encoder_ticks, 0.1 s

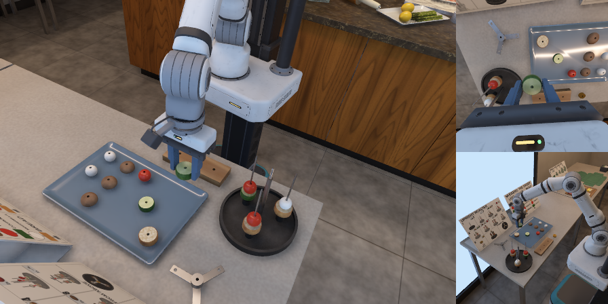R joints -25 33 91 0 56 19, 585 245 211, 0 0 -100, 11 -99 0, 42. Torso joints 522. Base. Camera 931 534 708, -63 -35 -70, -57 82 10
1764,2423,3079,2048,2688,2263,42,522,0,0,2048

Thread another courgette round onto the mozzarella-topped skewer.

1715,2397,3085,2050,2710,2310,39,522,0,0,2048
